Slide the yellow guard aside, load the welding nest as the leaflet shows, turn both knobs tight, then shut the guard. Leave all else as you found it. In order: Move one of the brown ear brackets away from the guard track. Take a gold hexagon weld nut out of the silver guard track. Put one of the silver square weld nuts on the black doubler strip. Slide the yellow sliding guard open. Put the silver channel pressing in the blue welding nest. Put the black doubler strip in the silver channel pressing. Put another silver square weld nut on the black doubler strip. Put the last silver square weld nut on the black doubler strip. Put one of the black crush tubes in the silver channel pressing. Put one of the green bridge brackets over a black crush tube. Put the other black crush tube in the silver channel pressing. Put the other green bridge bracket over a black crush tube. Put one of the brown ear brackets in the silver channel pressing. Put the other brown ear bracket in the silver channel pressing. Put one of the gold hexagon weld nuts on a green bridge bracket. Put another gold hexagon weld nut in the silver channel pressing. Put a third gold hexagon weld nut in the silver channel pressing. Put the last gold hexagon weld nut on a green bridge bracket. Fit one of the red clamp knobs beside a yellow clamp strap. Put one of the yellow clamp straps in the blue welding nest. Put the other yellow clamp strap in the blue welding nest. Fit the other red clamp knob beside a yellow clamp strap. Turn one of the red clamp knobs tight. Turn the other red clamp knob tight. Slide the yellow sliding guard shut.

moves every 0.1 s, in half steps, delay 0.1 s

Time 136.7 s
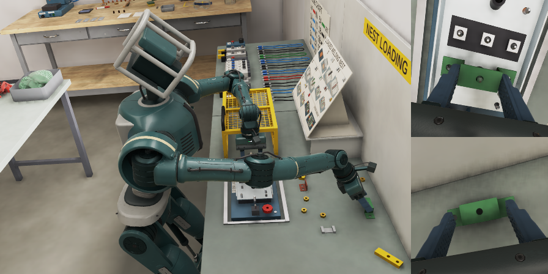C532 R613744506553585495491500400068e520677475 L521734558499598483400500505052e512681642

R506510500 L500510500
R504508500 L500508500
hold
R500500500
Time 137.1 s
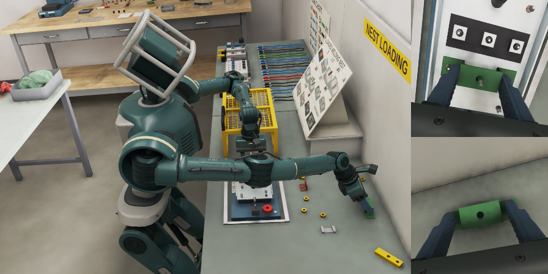C532 R614746506553585495491500400068e519679479 L521736558499598483400500505052e511682642

hold
hold
R500500500500498500460 L500502500500500500514
R500500500500498500460 L500502500500500500507
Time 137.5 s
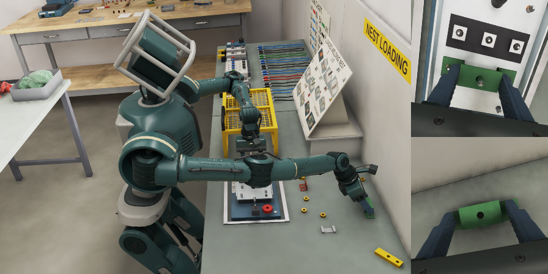C532 R614746506553585495491500400068e519679479 L521736558499598482400500505052e511682642

R500500500500500500460
R500500500500500500460
R500500500500500500490
R500500500500500500490
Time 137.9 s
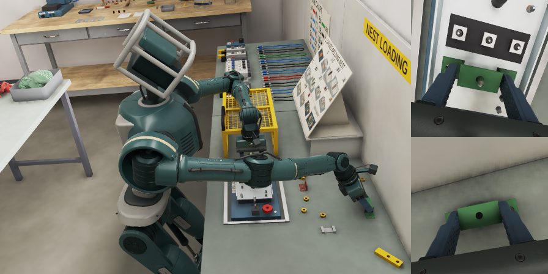C532 R614746506553585496492500400052e519679478 L521737558499598482400500505059e511682642

R500500500500500500490
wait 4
L500480500
L500460498
L506442498500498500500
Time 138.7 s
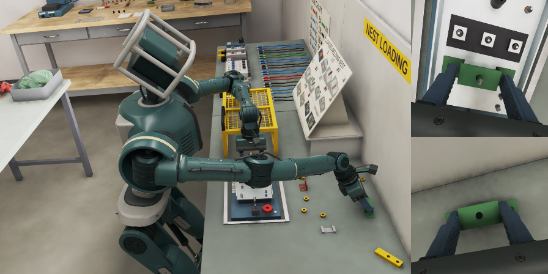C532 R614746506553585496492500400052e519679478 L521734558499598482400500505059e512681642

R498498500 L516438498500494498496
R494482500 L538456497500484496500
R488464500500502500500 L558480493500472494496
R474450497500504500500 L568496493500468492500
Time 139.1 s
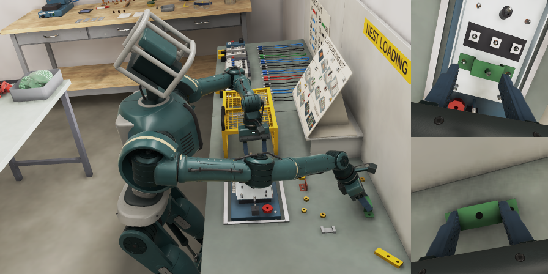C532 R614745506553585496492500400052e520678477 L525724557501598482400501500055e513677641

R456446495500508500500 L570498495500466492496
R434454493500514500500 L570498495500466492500e516492482
R420468494500518500500 L572498493500466490496
R414478494500522502500 L572498493500468490500
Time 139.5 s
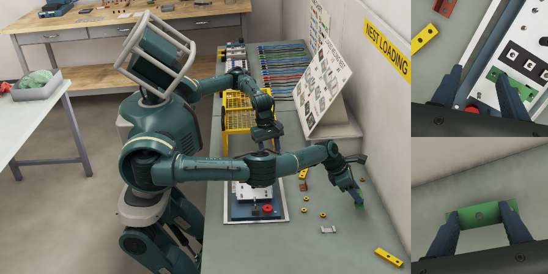C532 R605734505553584493486500401052e520667464 L539723556510598484403506476047e516676638

R414478496500522502500 L574496493500468492497
R410478496500522502500 L572496493500466492500
R408476496500522500500 L572498493500466490496
R406476496500522502500e488462478 L570500495500468490500
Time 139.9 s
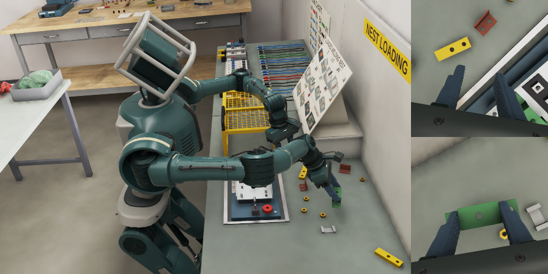C532 R585729504551585484470500405052e517659455 L556723555521597489414513451036e520676632

R408478498500522502500 L572504497500468492497
R410478496500524502500 L576510501500470492500
R410480496500524500500 L578520505502472494497
R420484502500526500500 L582526510502472494500
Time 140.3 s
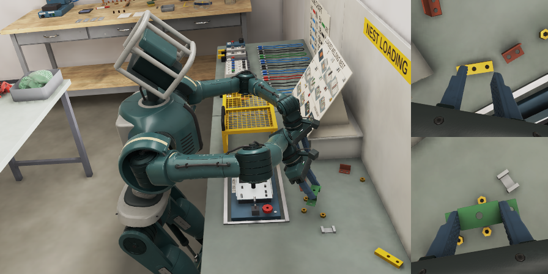C532 R568725503548585477457500410052e515652450 L570724554527596494426517435033e524676626

R432488511500528502500 L584530510502474494497
R446494523500530502500 L586532510502474494500e517504456
R455498529500532502500 L586532510502474494497
R459500535500534500500 L586530512502474494500
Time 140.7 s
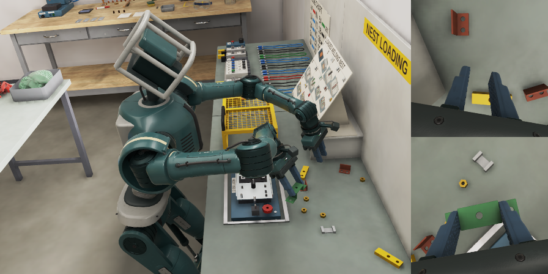C532 R552722506541585467438500422052e516650453 L590730557531595502442521421024e528678618

R459500535500534500500 L582530512502476496500
R459498535500534500500 L570524509502480496500
R459496535500534500500 L550516507502486496500
R459498535500534500500 L526508505
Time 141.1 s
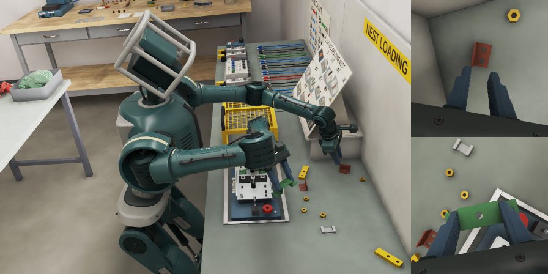C532 R545722512533585459422500437052e518651463 L604736559532594508455523413024e531680605

R457500535500534500500e505498554 L510502502500498498503
R457500535500534502500e501484556
R459500535500534500500e497478556 L500500500500500498496
R461500535500534500500e495480554
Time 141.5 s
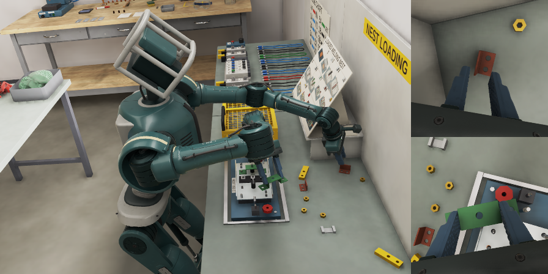C532 R536722519522585452409500458052e519651474 L607736559533594510458524412027e532680602

R461500535500534500500
R459498535500534500500
R457502535500534500500
R461514533500532500500
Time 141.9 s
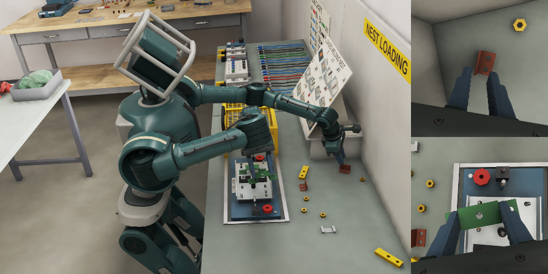C532 R527722527508585448401500485052e519649484 L607737559534594510459524412022e532680603

R465530529500528500500
R476538522500522500500
R486538514502514500500
R494524508502508500500
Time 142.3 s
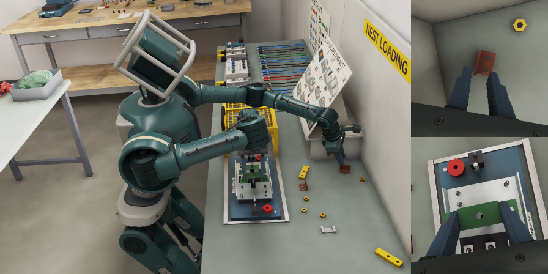C532 R520728533498585447400500504052e519655491 L607737559534594510459524412022e532680603

R498510502
hold
hold
R500500500 L502502500
R500502502 L504506500
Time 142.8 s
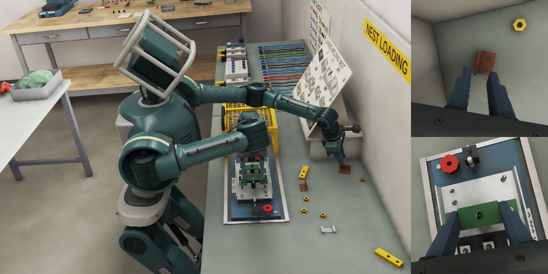C532 R520730533497585448400500506052e519657492 L607737559534594510459524412022e532680603

R500504502 L506512502
R500508502 L508516504500502500500
R500510500 L508518504
R500510500 L508516502500502500500
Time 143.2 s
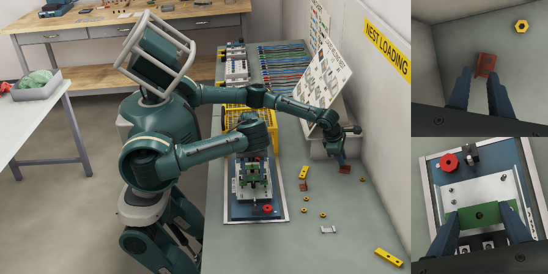C532 R520731533497585448400500506052e519658492 L609739560534594509458524412022e532681601

R500510502 L508516502
R500510502 L510516502500502500503
R500510502 L510518502
R500512502 L508518502500502500495
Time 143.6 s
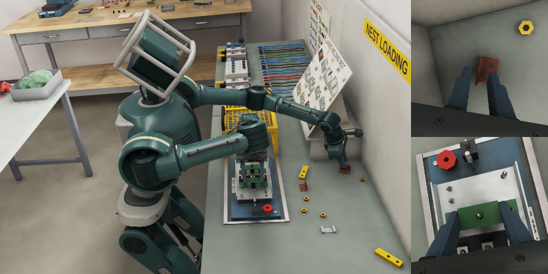C532 R520734534497585448400500506052e519659493 L610742560534594509457524413025e532682599

R500512502 L508514504
R498510502 L506510502
R498506502
hold
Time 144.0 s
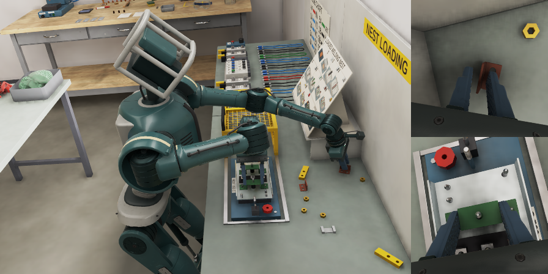C532 R520736534497585447400500505052e519660493 L612745561534594509456524413020e531684597

hold
R500502502502500500514 L502500502500500500480
R500502502502500500507
hold
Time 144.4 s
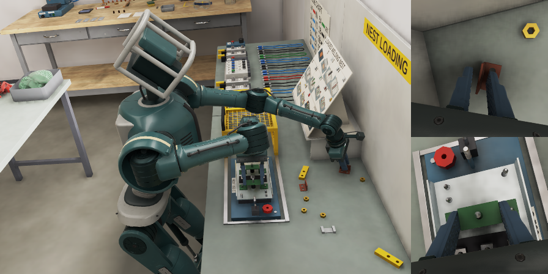C532 R520736534497585447400500505056e519660493 L612745561534594509456524413017e531684597

hold
hold
hold
hold
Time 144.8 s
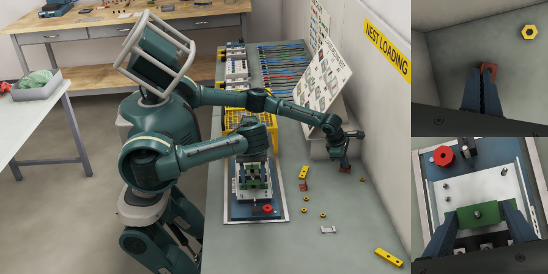C532 R520736534497585448400500505059e519660493 L612745561534594508456524413002e532683597

hold
R500480500
R500460498500502500503 L498504502
R502448494502506500500 L494496500
R506448490506512498495 L490484498
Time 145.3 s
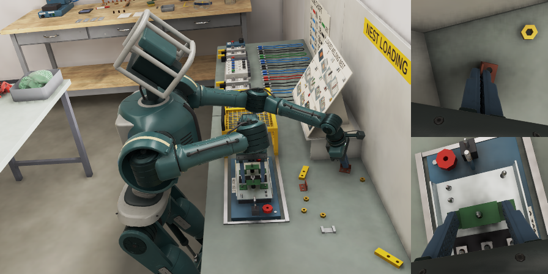C532 R520732534497585448400500506060e519658492 L612744561534594508456523413002e532683598

R512464480510520496500 L486466494
R517482470516528494490 L480456492
R517494468518534492500 L472458493500504502500
R519496468518534492497 L462464493500508502500e497480538
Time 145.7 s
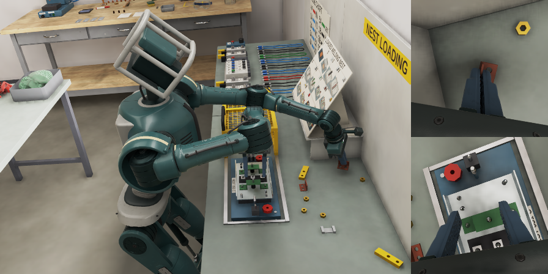C532 R522725530493589455402502519052e519653483 L609739560534594509456524413002e532681601

R519496470518534494500 L454470495498510504500
R521496470520534494497 L450476497498512504500
R521496470520534492500 L450480497498514504500
R521496472518534492500 L448482497498516504500
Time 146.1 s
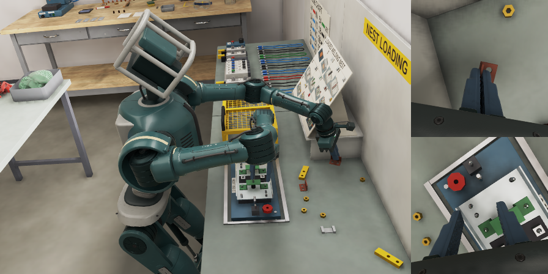C532 R526724524488595470410502543046e519652468 L600732559533594506450522416002e530678610

R522496476514534492500 L444482497498516504500
R522498480512536492495 L442484495498514504500
R522500484508538492500e491492470 L442486495498514504500
R522500488506538492500 L444486495498514506500
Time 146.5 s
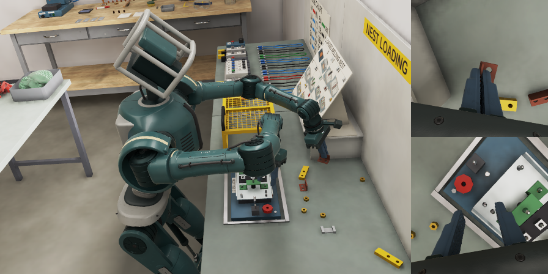C532 R530723519488598484424501565041e517653457 L589728558531595501441520422002e528678618

R524500490504538490500 L446482497498514506500
R522500492504538492495 L446482497498514504500e489488528
R524500492504538492500 L448484499498514504500
R524500494504538492500 L452486501498516504500
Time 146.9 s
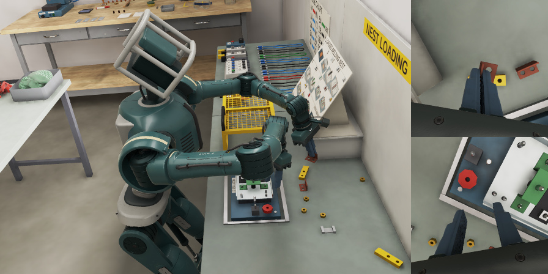C532 R535723516490599491444502583036e516651452 L577725557529596496432517428002e525677624

R524500494504538490500 L456490503498518506500
R522500494504538492496 L458494505498518506500
R522500494504538492500 L458498509498520506500
R524500496504538492500 L458498513498520506500
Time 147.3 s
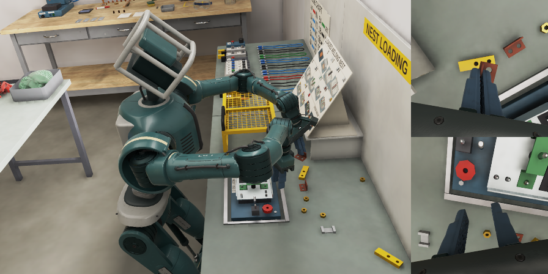C532 R539723515494600496466502594032e515651450 L569723557525596492425514436002e522676630

R524500500504538492500 L458498513498520508500
R526502502502538494497 L458498511500520508500
R524506504502538498507 L458498511500520506500
R524508508502538502500 L458498513498520506500
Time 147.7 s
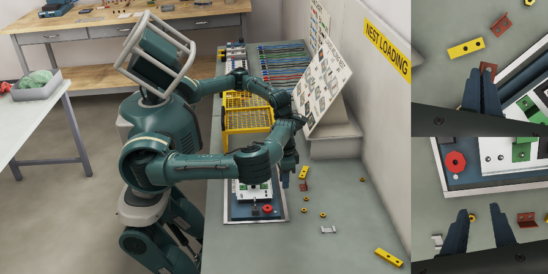C532 R545723515499600500497500600029e514651449 L559722560519597487415509449002e518676635

R522506512502540504500 L458498513498520506500
R522506516500540502497 L458500513498520508500
R522508516500538502507 L460500513498522508500
R522508516502538502500 L460498513498522506500
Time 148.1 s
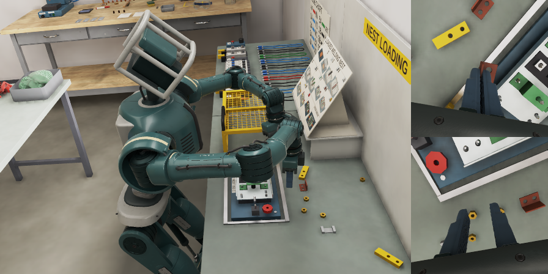C532 R549724517498600502522499598029e516653452 L551722562513598484409506460002e514676640

R522506516502540502500 L456498513500520506500
R524506516502540502500 L454500513500520506500
R524508516502538502500 L452504511500520504500e480492524
R524508516502538504497e506502526 L448504509500520502500
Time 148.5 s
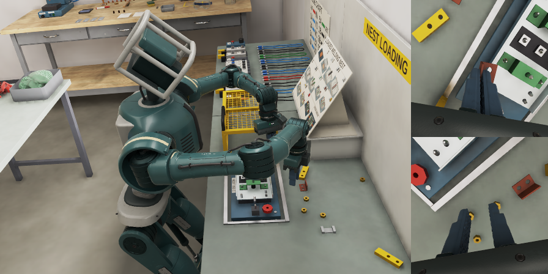C532 R554726521497600503548499587026e518654457 L542722565506598482403501474002e510676645

R522508516500538504500 L446504505500518502500
R524508518500540502500 L446506505500518502500
R522510518502540502500 L446506505500520500500
R520512518504540502500 L444506505500520500500
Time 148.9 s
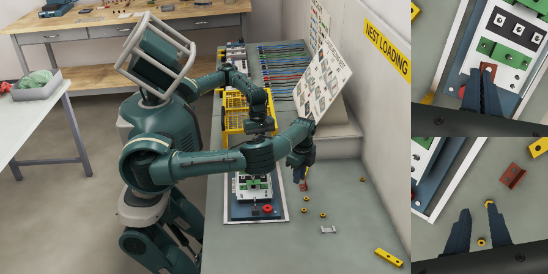C532 R559728525495600505573500568023e519655463 L530723566502598481401500490002e506675648

R518512520504538500500 L446508505500520500500
R518512522504538500503 L450510505500518502500
R518512524504538500500 L460520505502514502500
R518516524504538500500 L470530503502508500500
